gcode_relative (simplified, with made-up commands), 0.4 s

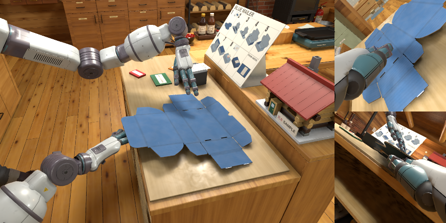R 543 -108 736, 47 24 -85, 76 37 53, 34, tips 72 128 92, 38 178 119, 6 187 130. L 869 170 857, 11 0 -99, 4 100 0, 35, tips 72 -128 91, 38 -177 119, 7 -189 126. Base. Camera 538 -760 1388, 21 79 -57, 96 -26 -1

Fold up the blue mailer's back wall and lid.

T1 G91 G1 X0.0 Y0.0 Z0.0 A0.0 B0.0 C0.0 S31.8
T1 M100 (middle) 0.0 -1.8 1.8
T2 G91 G1 X13.5 Y-4.9 Z-24.6 A0.0 B0.0 C2.0 S34.7
